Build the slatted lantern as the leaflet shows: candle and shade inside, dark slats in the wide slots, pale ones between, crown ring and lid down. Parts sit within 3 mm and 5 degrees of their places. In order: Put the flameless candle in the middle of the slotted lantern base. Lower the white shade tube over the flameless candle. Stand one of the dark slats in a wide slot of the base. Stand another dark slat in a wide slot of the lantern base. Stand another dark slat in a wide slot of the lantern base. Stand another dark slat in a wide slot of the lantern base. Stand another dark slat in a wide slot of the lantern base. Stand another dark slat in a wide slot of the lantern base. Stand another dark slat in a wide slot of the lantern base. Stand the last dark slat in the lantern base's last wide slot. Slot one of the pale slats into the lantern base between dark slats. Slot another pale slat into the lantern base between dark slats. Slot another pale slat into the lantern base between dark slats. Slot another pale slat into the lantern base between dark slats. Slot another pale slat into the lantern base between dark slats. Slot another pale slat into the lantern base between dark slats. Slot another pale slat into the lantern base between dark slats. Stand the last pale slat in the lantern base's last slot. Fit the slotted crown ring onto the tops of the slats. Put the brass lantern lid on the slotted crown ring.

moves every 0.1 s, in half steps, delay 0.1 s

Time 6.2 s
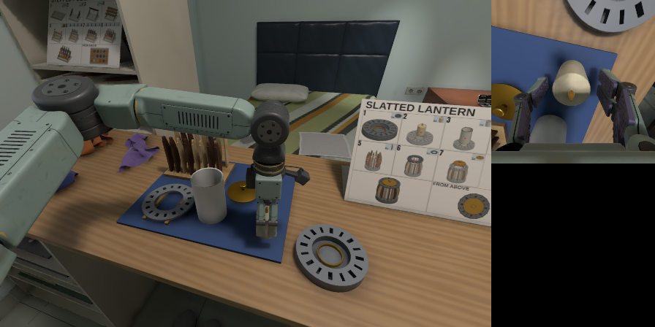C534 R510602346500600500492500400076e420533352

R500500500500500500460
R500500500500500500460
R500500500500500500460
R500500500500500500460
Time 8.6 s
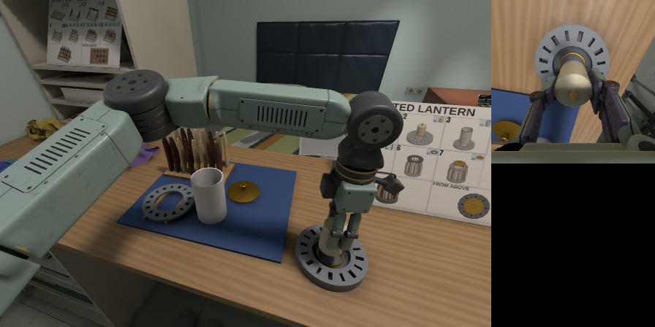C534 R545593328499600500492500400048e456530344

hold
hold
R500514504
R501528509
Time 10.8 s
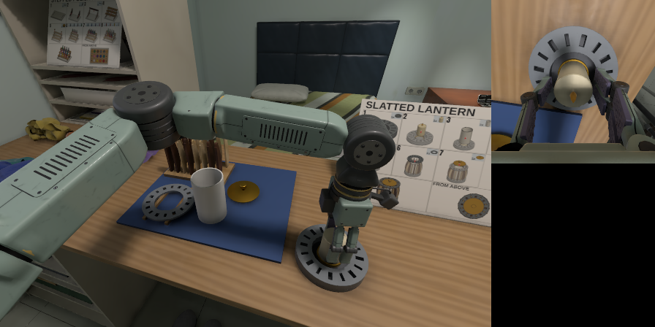C534 R545602329500600500492500400065e457535345

R490442504502500499540
R478454507500500500540
R451456516500500500537
R420456526
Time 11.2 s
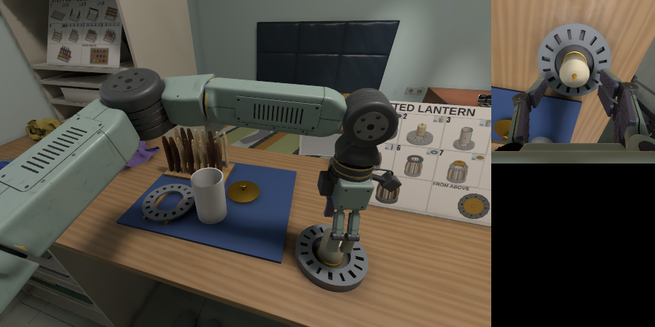C534 R541590331500600500492500400087e451528345

R394460533
R383470535
R378476538
R376478539
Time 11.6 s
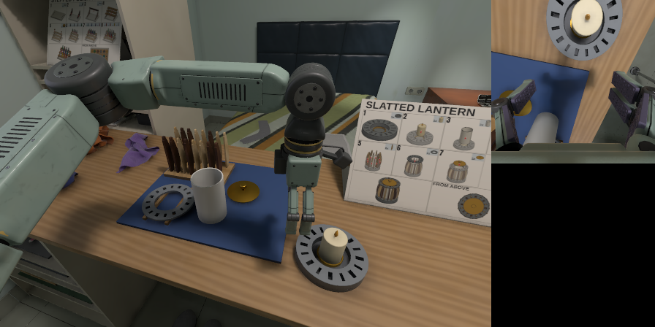C534 R520583337501600501492501400108e433524348

R373480542
R378482538
R387484535
R405488529
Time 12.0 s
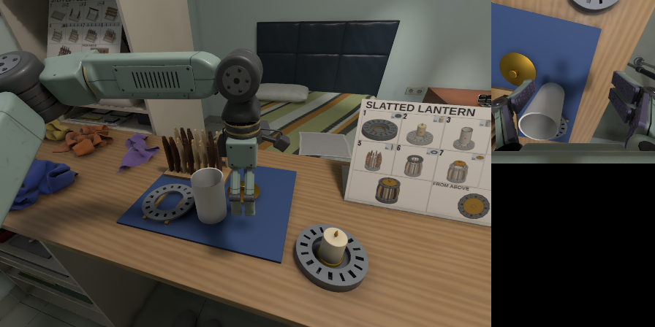C534 R494579345501600501492501400108e407522347

R434494520
R459500514
R482502504
R494500501
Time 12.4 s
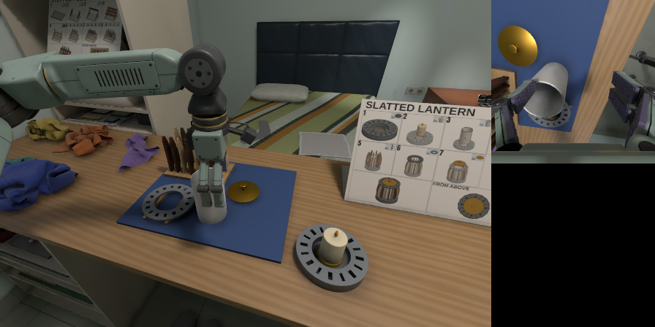C534 R482578349501600500492500400108e392523343

hold
hold
R490502518
R478502537
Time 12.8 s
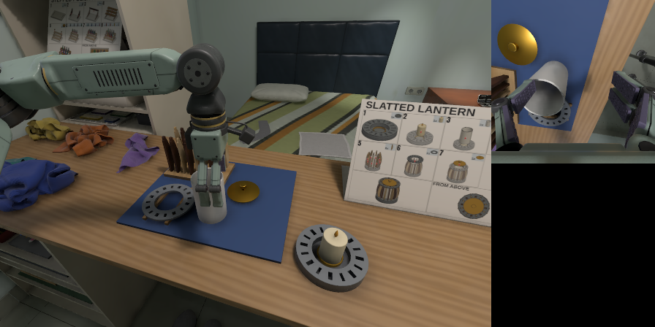C534 R482578349500600500492500400108e392523343

R467500553
R464498560
R468502551
R479506534
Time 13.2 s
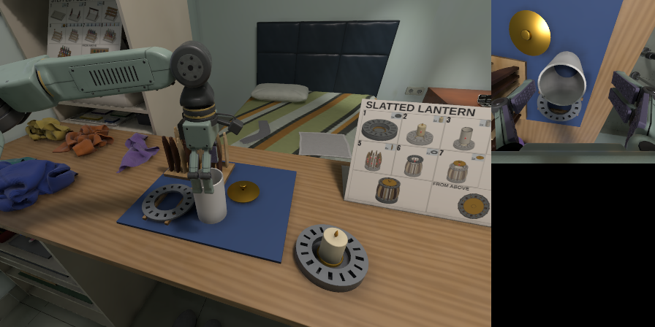C534 R475578360500600500492500400108e387525342

hold
R498500504
R500500500
hold
R500504500
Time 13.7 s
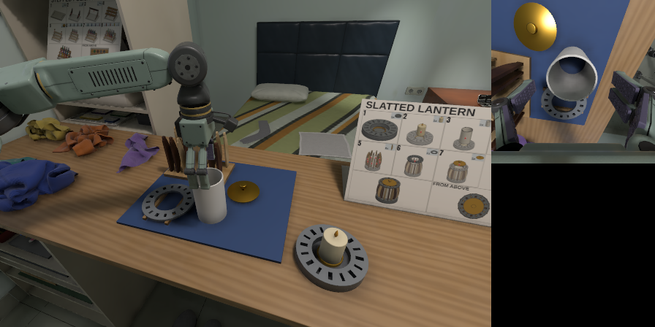C534 R473578363500600500492500400108e386526342

R500516500
R500532500
R500542500
R500544500
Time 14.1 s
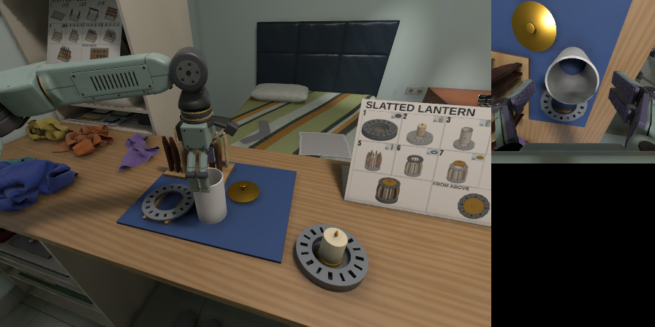C534 R473582363500600500492500400108e385528342

R500534500
R500524500
R500512500
Re499510503
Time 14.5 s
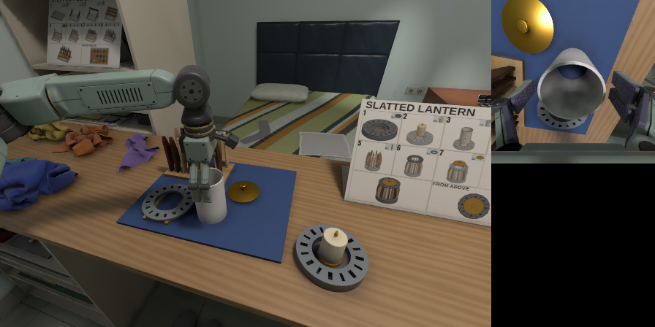C534 R473589363500600500492500400108e385531343

hold
R500498500500500500462
hold
hold
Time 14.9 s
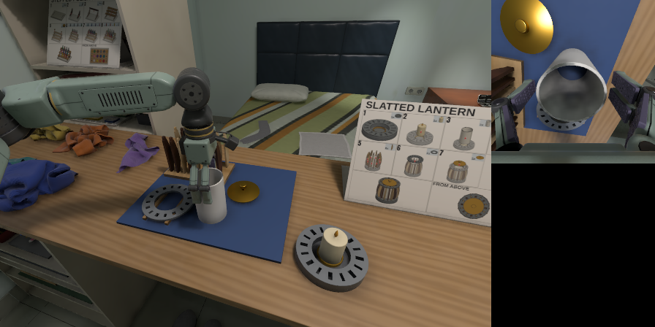C534 R473590363500600500492500400108e385532343

hold
hold
hold
hold
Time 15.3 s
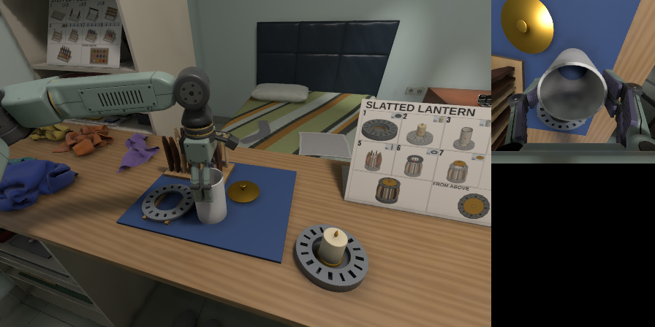C534 R473589363500600500492500400082e385532343

hold
hold
hold
R500482500
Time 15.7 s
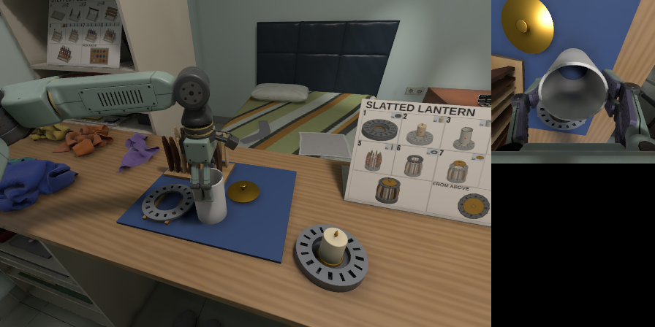C534 R473589363500600500492500400081e385532343

R503460498
R520442490
R543440478
R571438463
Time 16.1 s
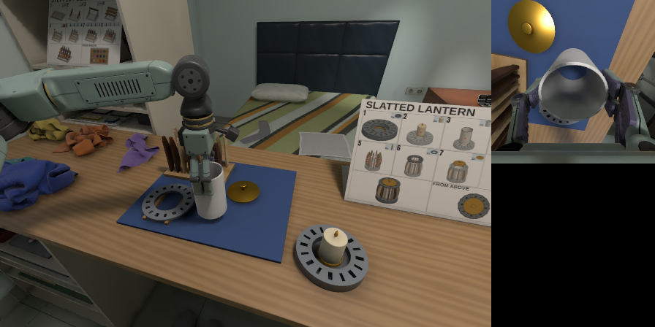C534 R474582363500600500492500400081e386529343

R594440451
R607448445
R615456443
R615466443
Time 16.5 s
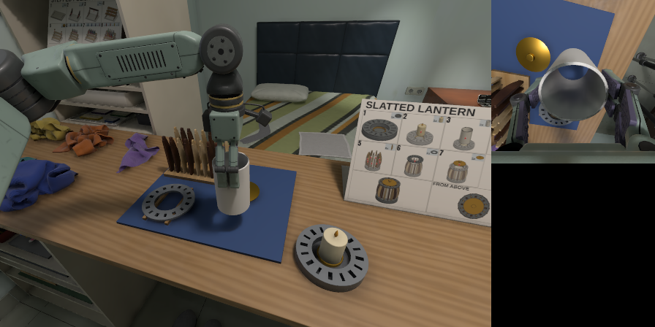C534 R493570353500600500492500400081e404521346

R619470442
R621476444
R623482444
R618488448
